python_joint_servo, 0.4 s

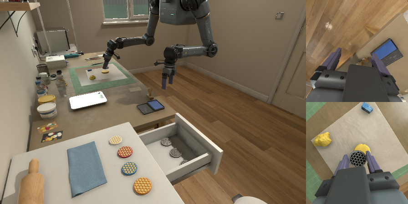R joints 0 18 0 94 -20 -71 50, 506 -369 67, 38 -18 -91, -44 -90 0, 54. L joints -31 3 1 130 32 -97 93, 251 298 101, 4 -1 -100, 84 55 3, 94. Torso joints 591. Base. Camera 819 1175 572, -40 -77 -50, -89 46 1
right.servo_j([-0.003, 0.321, 0.000, 1.642, -0.345, -1.233, 0.872])
right.gripper.move(0.054)
left.servo_j([-0.547, 0.050, 0.018, 2.263, 0.552, -1.689, 1.615])
left.gripper.move(0.094)
torso.move(0.591)
base.move(0.000, 0.000, 0.000)

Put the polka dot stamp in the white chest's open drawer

right.servo_j([-0.034, 0.329, -0.194, 1.823, -0.247, -1.368, 0.933])
right.gripper.move(0.046)
